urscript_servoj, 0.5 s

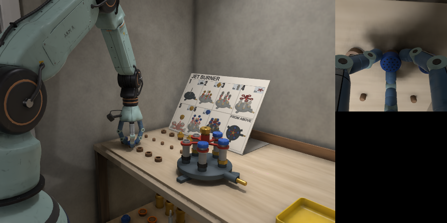R joints -33 38 97 -8 38 -24, 419 285 31, -1 -1 -100, 46 89 -1, 29, tips 0 -23 147, 19 11 146, -20 11 147. Torso joints 255. Camera -91 -538 379, 63 74 -23, 76 -65 0
servoj([-0.5683, 0.6671, 1.6887, -0.1362, 0.6690, -0.4176])
rq_move(202)
set_thumb([0.000, -0.023, 0.147])
set_index([0.019, 0.011, 0.146])
set_middle([-0.020, 0.011, 0.147])
set_torso([0.255])

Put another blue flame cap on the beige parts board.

servoj([-0.5062, 0.5728, 1.7192, -0.1150, 0.7264, -0.5005])
rq_move(177)
set_thumb([0.000, -0.029, 0.147])
set_index([0.026, 0.015, 0.146])
set_middle([-0.026, 0.015, 0.147])
